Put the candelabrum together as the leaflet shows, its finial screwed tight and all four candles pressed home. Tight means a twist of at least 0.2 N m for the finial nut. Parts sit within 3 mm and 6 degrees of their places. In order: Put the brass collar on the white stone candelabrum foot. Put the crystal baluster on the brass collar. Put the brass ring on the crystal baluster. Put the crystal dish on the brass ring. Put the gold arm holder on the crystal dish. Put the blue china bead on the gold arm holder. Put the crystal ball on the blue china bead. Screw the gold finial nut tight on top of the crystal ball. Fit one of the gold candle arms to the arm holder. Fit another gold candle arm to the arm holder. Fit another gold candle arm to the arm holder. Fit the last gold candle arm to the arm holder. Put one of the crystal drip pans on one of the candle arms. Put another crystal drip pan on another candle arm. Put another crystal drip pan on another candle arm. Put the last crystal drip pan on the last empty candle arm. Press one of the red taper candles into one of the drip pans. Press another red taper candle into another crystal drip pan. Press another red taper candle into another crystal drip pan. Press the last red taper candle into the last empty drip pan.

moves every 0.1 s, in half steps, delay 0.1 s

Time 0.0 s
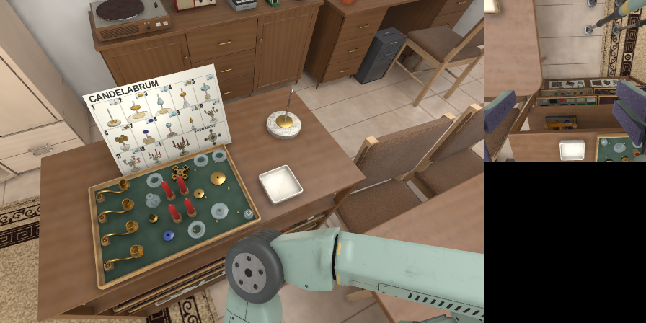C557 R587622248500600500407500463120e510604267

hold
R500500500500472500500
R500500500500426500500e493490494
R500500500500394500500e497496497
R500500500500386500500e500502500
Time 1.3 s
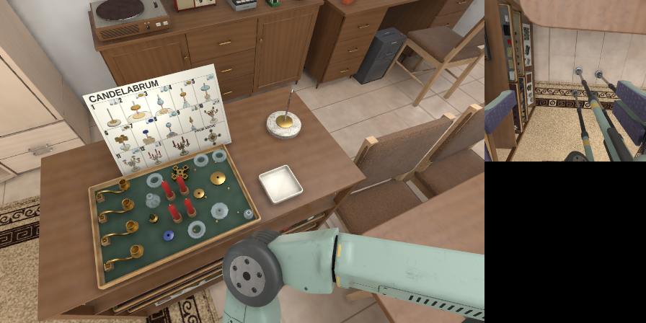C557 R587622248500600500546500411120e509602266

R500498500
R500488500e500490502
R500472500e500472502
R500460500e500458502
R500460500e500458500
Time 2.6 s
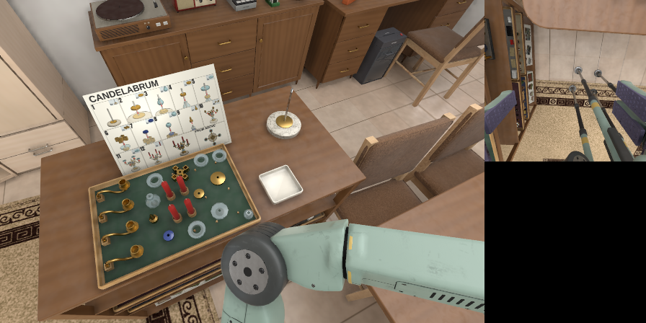C557 R587613248500600500546500411120e509593267

B509489499
B514483498
B519477498
B523471497
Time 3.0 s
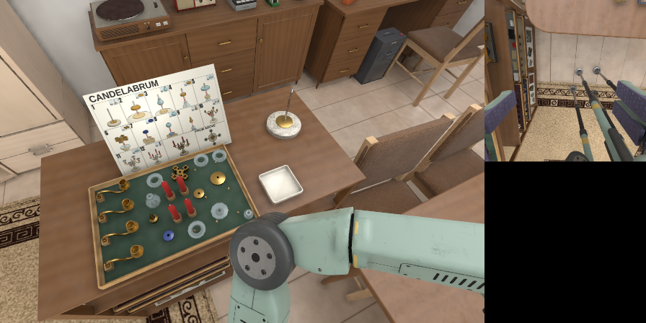C557 R592612255500600500545500411120e514593274

B527467497
B529464497
B532460496
B534458496
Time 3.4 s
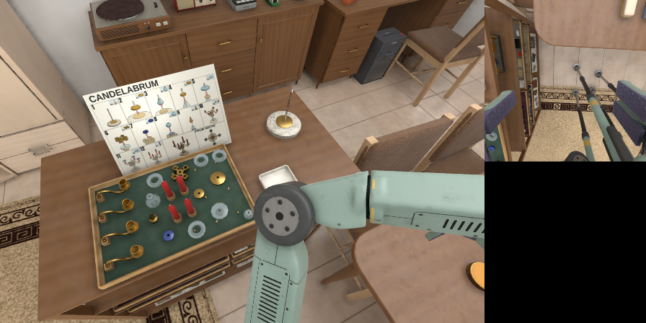C557 R602613270500600500544500410120e525593290

B536456495
B536456496
B536455496
B535457496
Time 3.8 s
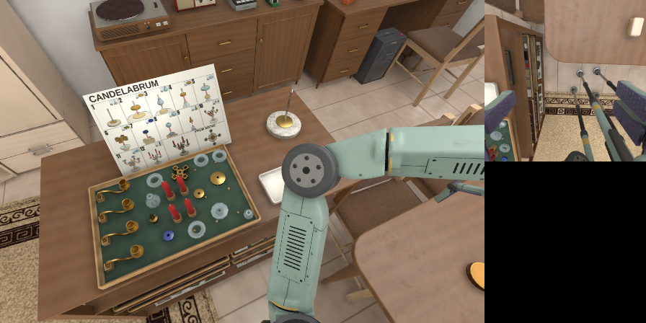C557 R616613290500600500543500410120e538593311

B533459496
B531462496
B528465496
B525469497
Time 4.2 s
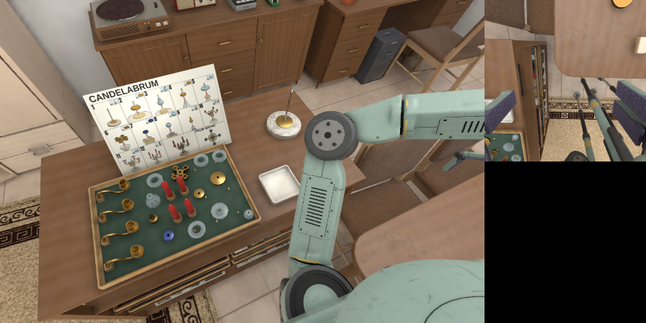C557 R628613307500600500542500409120e551593329

B521473498
B518478498
B513484498
B509490499
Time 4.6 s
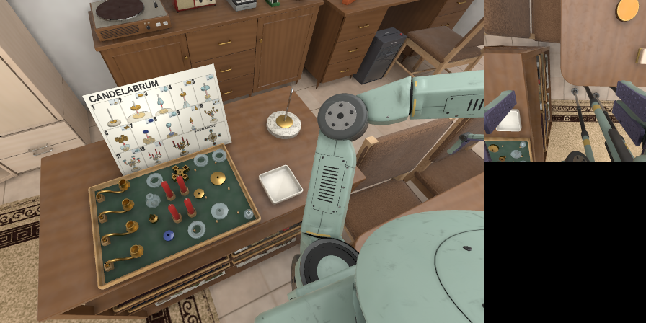C557 R635613317500600500542500409120e558593339

hold
hold
hold
hold
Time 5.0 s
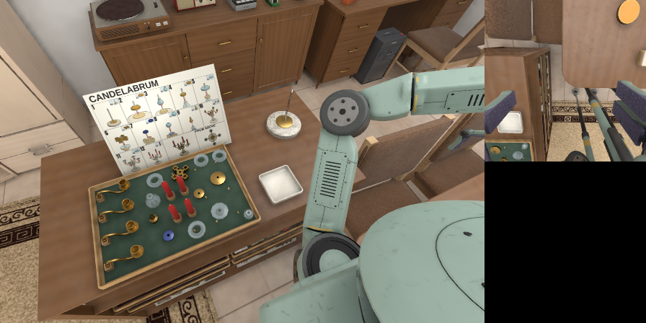C557 R635613318500600500542500409120e558593340

hold
R476508505
R450516512500502500496
R424526520
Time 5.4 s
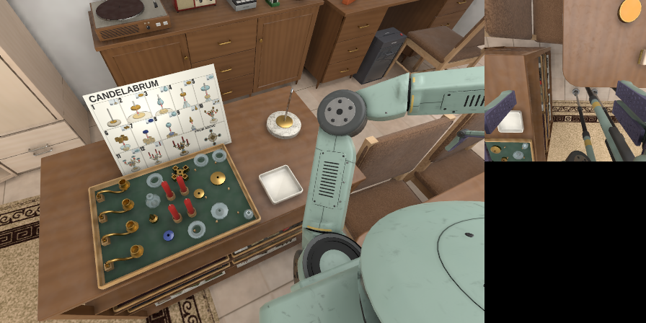C557 R631614319500600500541500409120e554595342

R409532523500504500493
R401534523500504500500
R398532525500506502497
R396534526500506502500e400544507
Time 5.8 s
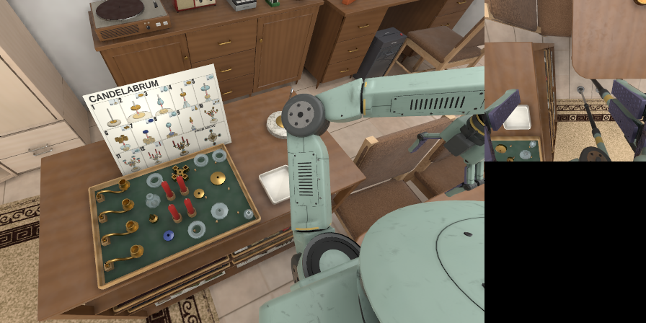C557 R611621324501600501538500408110e534603346

R396536526500506502495e393540495
R396536524500506502500e389534482
R394534524500506502494e388534471
R396534526500506502500e390534461
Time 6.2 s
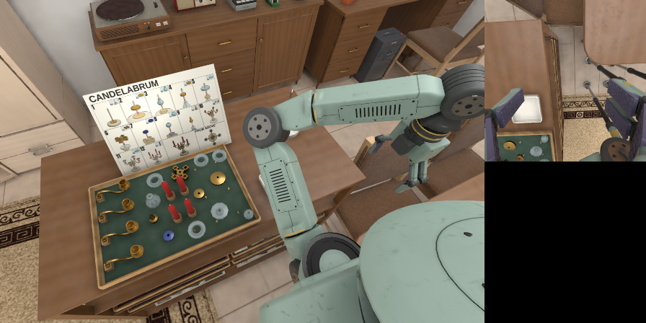C557 R590628329501600501534500406102e512611343

R396536526500506502495e390534451
R396536526500508502500e391532439
R396534526500508502494e395532430
R396534526500508502500e403530421
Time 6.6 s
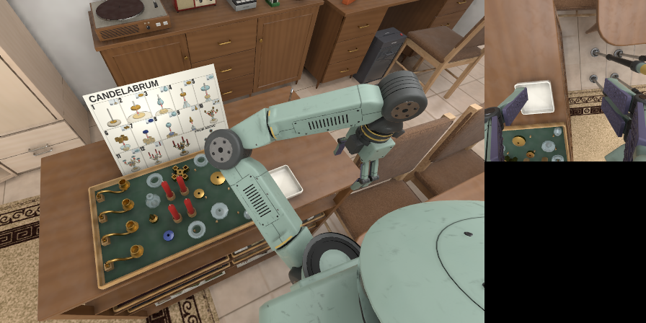C557 R568636334501600501529500404094e489618331

R398534525500506502493e414528417
R399534523500506502500e421530413
R398534525500506502494e429522404
R398534525500508502500e436508392
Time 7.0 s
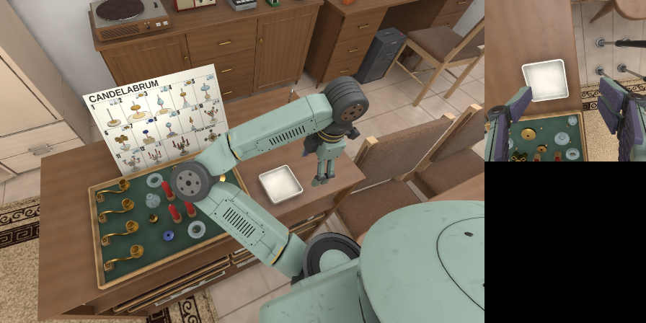C557 R547643339500600500524500403084e472625313

R396534524500508502495e446496384
R396534524502506500500e457488380
R398534525502506500495e472480387
R400534525502506500500e484472396
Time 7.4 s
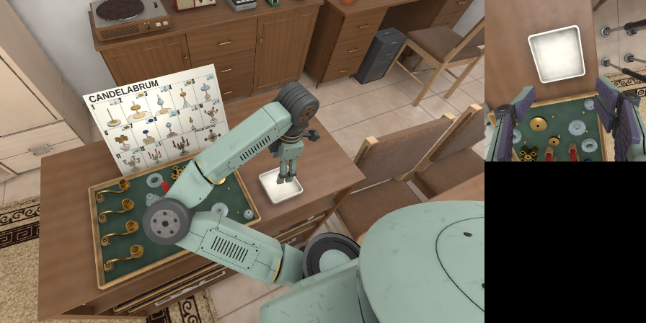C557 R526650344501600500520500402076e463623289

R396534526502506502496e493466402
R398534525502506502500e501466420
R400534525502506500497e498492444
R400538527502506500500e493520468
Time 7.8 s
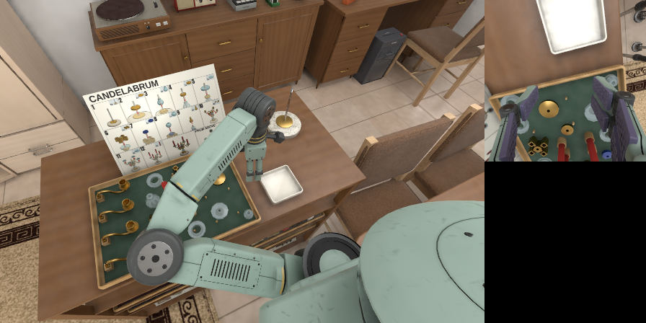C557 R505658349500600500515500401069e462618272

R402542527e493524478
R408548525500504502500e494520482
R422548520502504502500
R448548515
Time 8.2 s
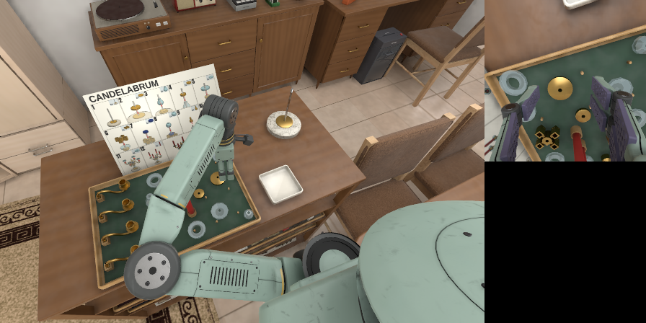C557 R486667353501600500512500401069e460624268

R473540510502502500503
R493522505500500500503
R498508502500500502496
hold
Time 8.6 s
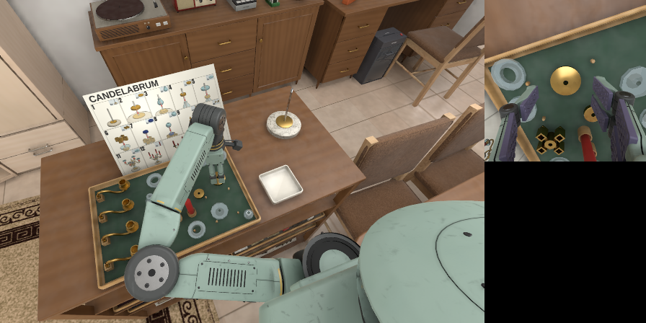C557 R482673354500600500511500401069e460627268

R502500500
hold
hold
hold
R498524500
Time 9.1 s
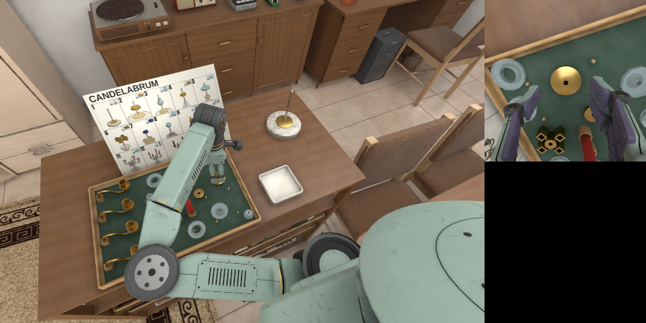C557 R482673354500600500511500401066e460627268

R497548497
R498556498
R500546500
R500530500
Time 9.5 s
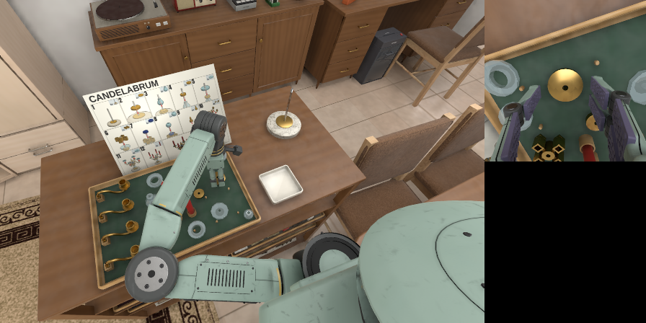C557 R482681354500600500511500401066e459632267

R500514500
hold
hold
R500500500500500500483
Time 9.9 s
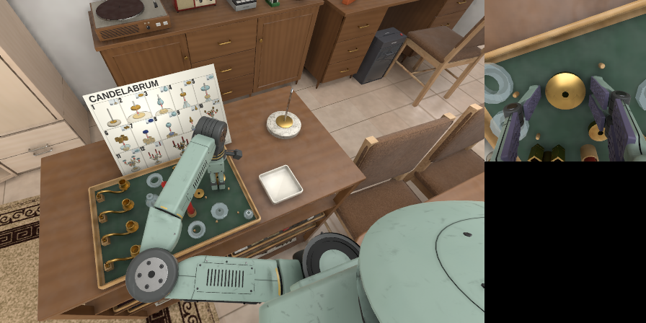C557 R482684354500600500511500401066e459633267

hold
hold
hold
hold
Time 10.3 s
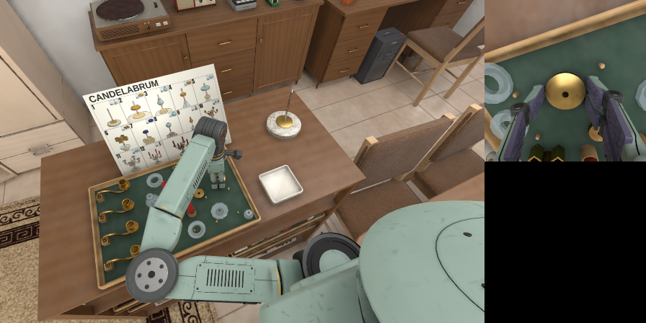C557 R482684354500600500511500401053e459633267

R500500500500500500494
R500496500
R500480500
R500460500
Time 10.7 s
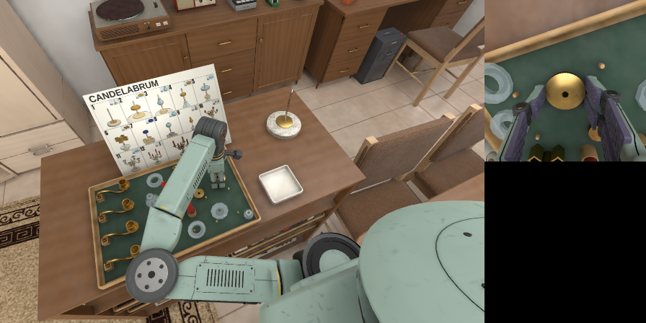C557 R482684354500600500511500401052e459632267

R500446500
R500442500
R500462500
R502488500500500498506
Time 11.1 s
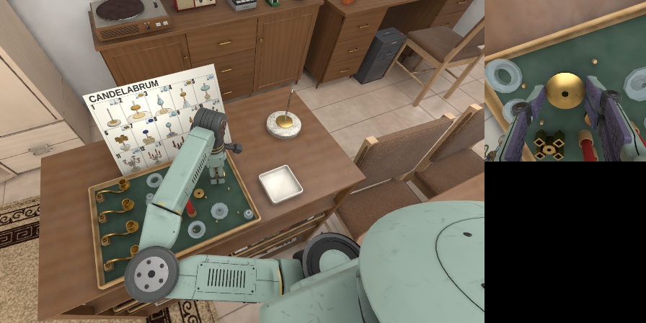C557 R482673354500600500511500401053e460627267

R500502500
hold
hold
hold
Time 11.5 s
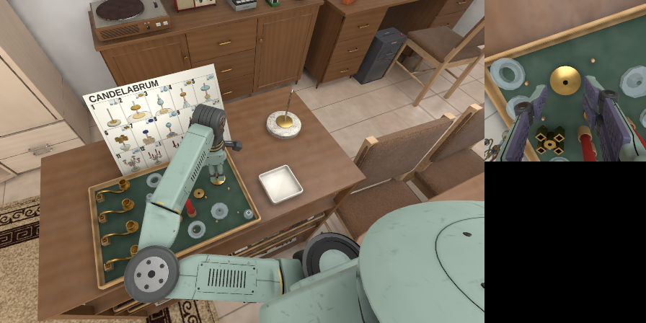C557 R482673354500600500511500401049e460627267

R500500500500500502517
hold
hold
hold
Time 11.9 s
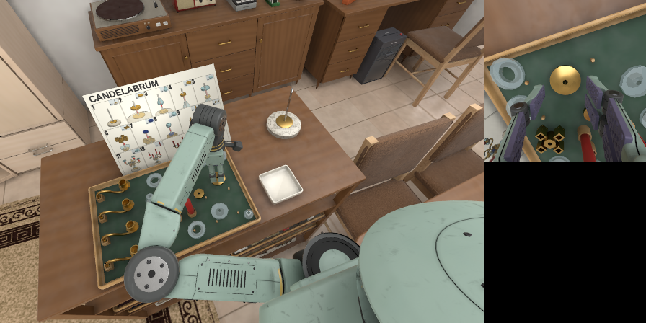C557 R482673354500600500511500401063e460627267

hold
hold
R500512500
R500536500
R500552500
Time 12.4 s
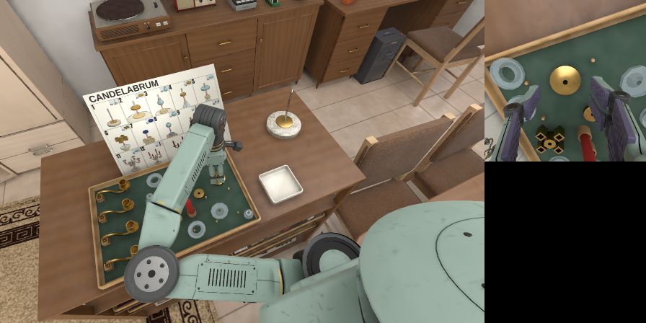C557 R482674354499600500511500401066e459629267

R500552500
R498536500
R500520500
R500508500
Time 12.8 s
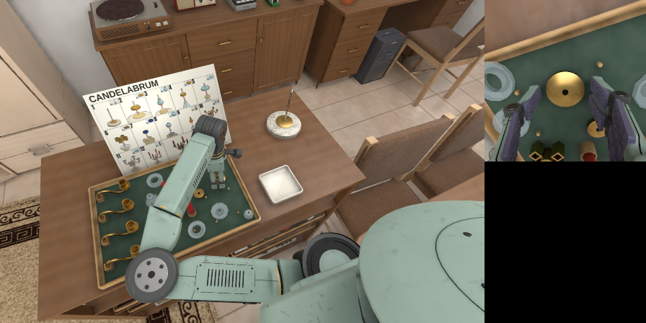C557 R482684354500600500511500401066e459632267

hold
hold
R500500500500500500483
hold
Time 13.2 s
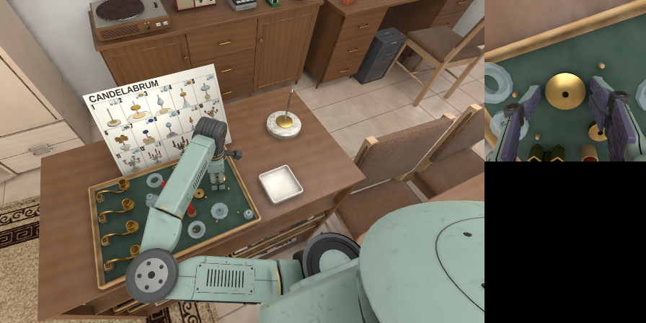C557 R482684354500600500511500401066e459633267

hold
hold
hold
R500500500500500500494
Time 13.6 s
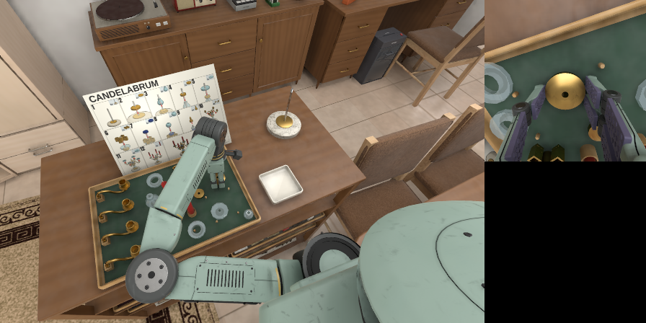C557 R482684354500600500511500401053e459633267

R500496500
R500478500
R500458500
R500446500
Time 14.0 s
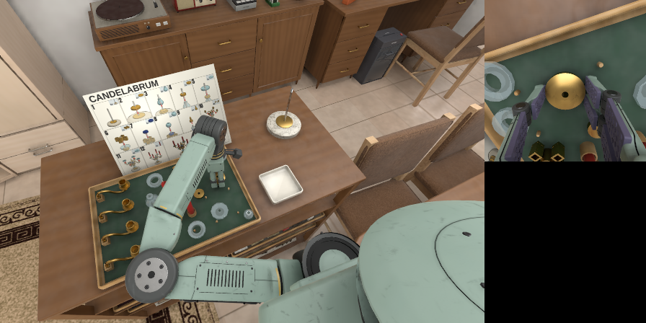C557 R482680354500600500511500401052e459631267

R500446500
R500464500
hold
R500498500
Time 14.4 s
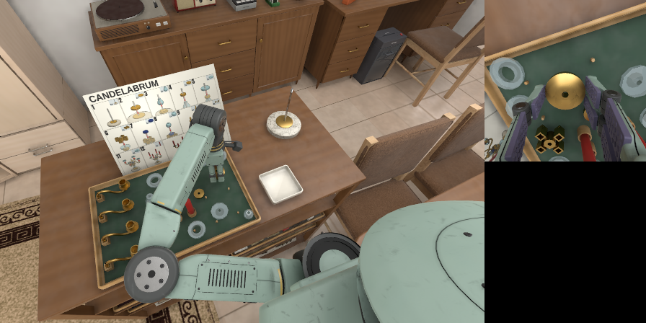C557 R482673354500600500511500401052e460627267

hold
R500498500
hold
R508492510
R525480526500502500500
R545466545500506500500
R561456559500512500500
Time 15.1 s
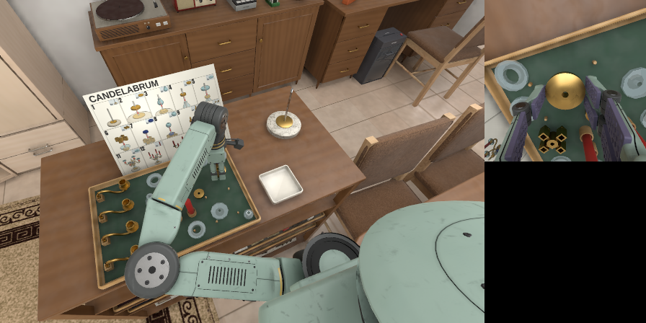C557 R485670357500600500510500401052e460624274

R569450567500514500500
R572446571500516500500
R574446574502518500500
R574446572502518498500
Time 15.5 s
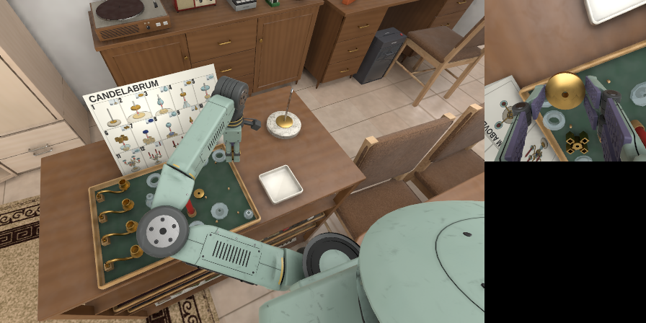C557 R499660371500600500500499400052e466618293

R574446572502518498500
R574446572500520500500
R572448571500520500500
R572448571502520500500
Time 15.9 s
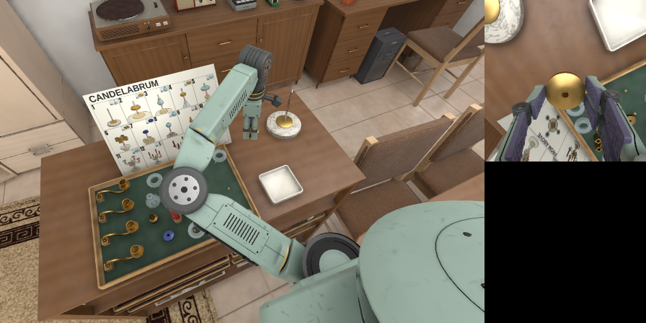C557 R514649386500600499486499401052e476612311

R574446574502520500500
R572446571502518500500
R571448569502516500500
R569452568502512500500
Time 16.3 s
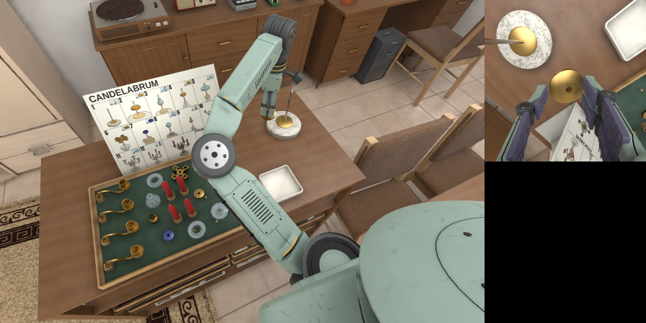C557 R529638402500600499473500404047e493607328

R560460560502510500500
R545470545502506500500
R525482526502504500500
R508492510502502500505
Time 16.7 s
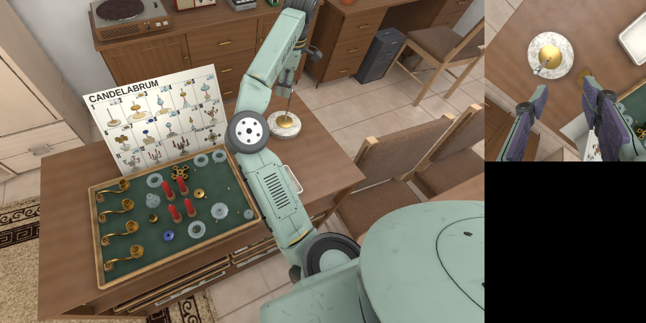C557 R541630412500600499466500406047e507605337

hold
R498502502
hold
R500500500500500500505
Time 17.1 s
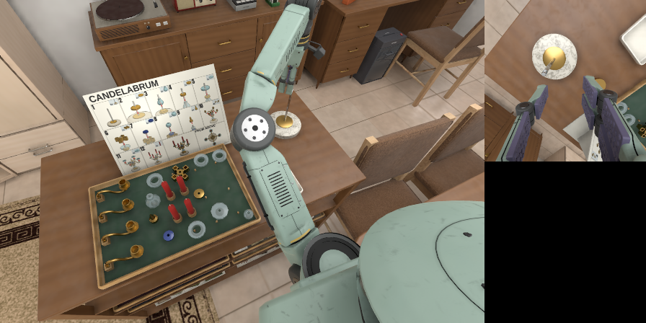C557 R541630413500600500466500406047e508605337

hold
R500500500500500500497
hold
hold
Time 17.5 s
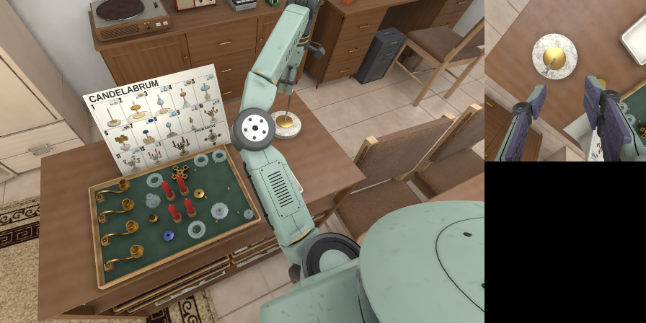C557 R541630413500600500466500406049e508605337

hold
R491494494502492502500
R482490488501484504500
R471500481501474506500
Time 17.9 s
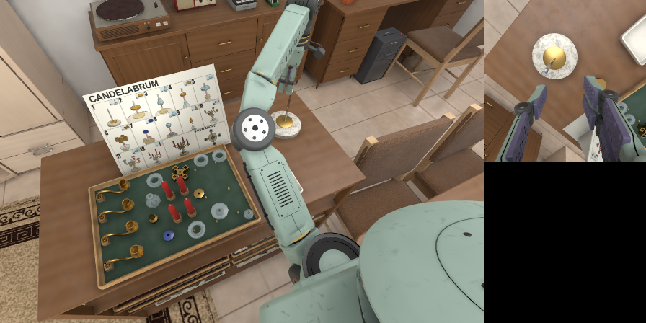C557 R540629413499600501469500405049e506604336

R468518479503468507504
R466530478502464509500
R468532479500464508506
R471530481500462510500
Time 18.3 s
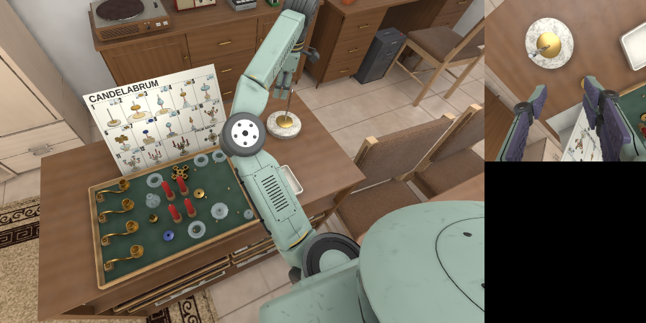C557 R534633408494600501491501400055e499603331

R473530482498462510500
R475528484498462510500
R475530484498462510503
R477530485498462510500
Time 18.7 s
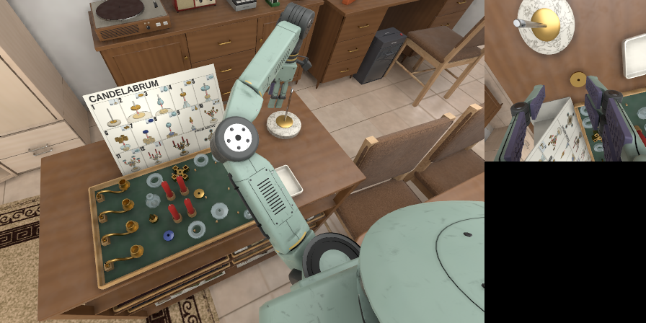C557 R528639405487599498519500402056e496603328

R479528485498462510500
R479528485496462507500
R479528485496462507503
R479530485494462509500
